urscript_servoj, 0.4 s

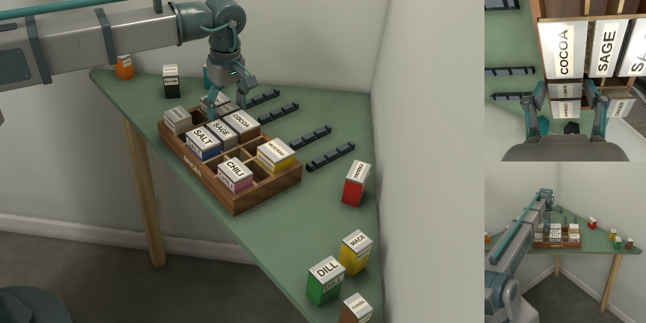R joints -31 90 98 104 0 -90 76, 621 337 76, 0 0 -100, -72 -70 0, 67. Torso joints 630. Camera 782 -543 711, -11 74 -66, 99 14 0
servoj([-0.5345, 1.5762, 0.098, 0.104, -0.0043, -1.5770, 1.3345])
rq_move(77)
set_torso([0.630])

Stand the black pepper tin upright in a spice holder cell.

servoj([-0.5588, 1.6287, 0.097, 0.103, -0.0045, -1.6286, 1.3149])
